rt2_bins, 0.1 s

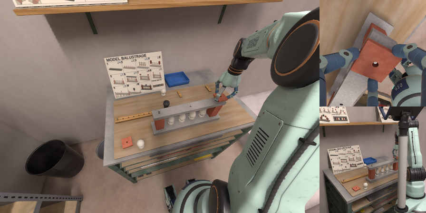R 403 -250 205, 0 0 -100, -100 -2 0, 58, tips 0 -31 146, 34 20 146, -35 20 146. Base. Head -14 50. Camera 47 191 646, 62 -16 -77, -24 -97 0

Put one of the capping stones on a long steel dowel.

0 128 128 126 128 128 128 179 128 128 128 128 128 128 129 128 127 128 128 128 128 128
